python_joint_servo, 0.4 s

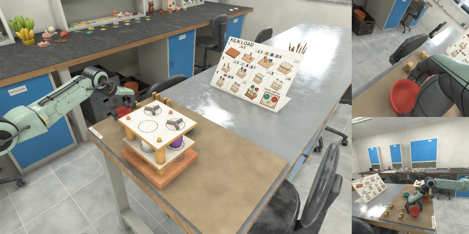R joints -18 0 98 2 -61 -3, 556 178 65, 0 0 -100, 94 34 0, 71, tips 19 9 148, 31 101 150, 8 96 150, -13 49 78. Torso joints 838. Base. Camera 214 -606 645, 52 61 -60, 77 -64 0
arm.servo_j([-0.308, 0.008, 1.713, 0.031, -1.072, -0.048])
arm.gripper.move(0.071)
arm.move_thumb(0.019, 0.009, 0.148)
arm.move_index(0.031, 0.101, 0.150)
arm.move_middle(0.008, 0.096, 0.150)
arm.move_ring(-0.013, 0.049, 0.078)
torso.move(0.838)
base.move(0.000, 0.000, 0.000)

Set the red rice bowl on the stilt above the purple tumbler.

arm.servo_j([-0.268, 0.040, 1.934, 0.053, -1.328, -0.078])
arm.gripper.move(0.055)
arm.move_thumb(0.020, 0.022, 0.148)
arm.move_index(0.030, 0.093, 0.150)
arm.move_middle(0.008, 0.089, 0.149)
arm.move_ring(-0.013, 0.049, 0.073)
